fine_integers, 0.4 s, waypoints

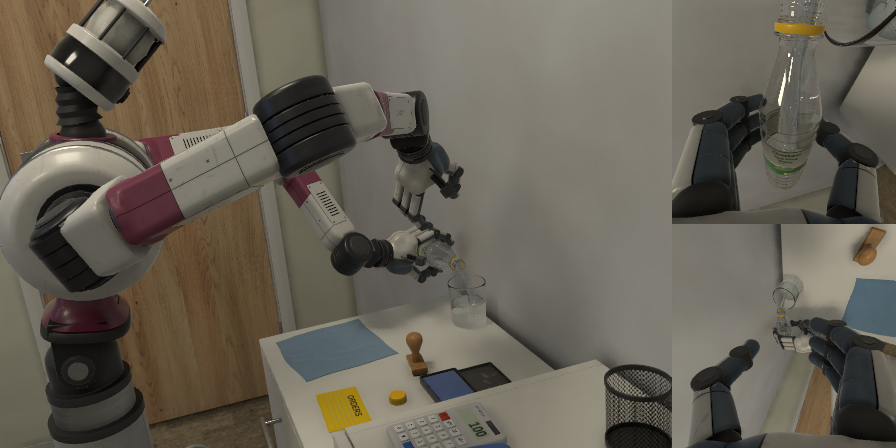R 687 -41 313, 38 45 -81, -90 -4 -44, 58, tips 0 -38 145, 23 37 147, 0 37 147, -23 37 146. L 785 202 124, 94 24 -26, -26 -2 -97, 51, tips 0 40 145, 23 -28 146, 0 -29 146, -23 -29 146. Camera 218 -1171 668, 23 93 -29, 95 -27 -12
68712,-4078,31267,-19020,16404,148,5772,0,-3838,14495,2303,3716,14666,0,3704,14662,-2303,3734,14649,78522,20152,12423,-14971,12120,-8804,5099,0,3991,14485,2303,-2800,14595,0,-2878,14623,-2303,-2950,14648

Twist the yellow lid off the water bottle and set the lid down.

68662,-4097,31247,-19057,16450,159,5820,0,-3913,14491,2303,3736,14661,0,3758,14673,-2303,3786,14671,78488,20153,12471,-15000,12116,-8827,3697,0,836,13605,2303,-1292,14242,0,-1348,14179,-2303,-1270,14168
